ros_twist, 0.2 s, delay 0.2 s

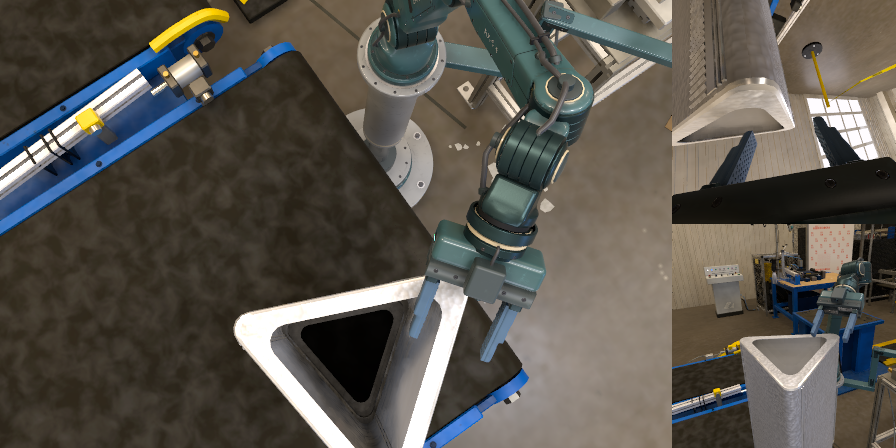R 535 97 1419, 81 -11 -58, 14 99 0, 70. Camera 547 -29 2141, -15 -3 -99, -18 98 0

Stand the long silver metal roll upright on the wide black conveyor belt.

twist: {linear: {x: 0.074, y: -0.011, z: -0.070}, angular: {x: 0.00, y: 0.00, z: 0.00}}
gripper: {position: 0.071}
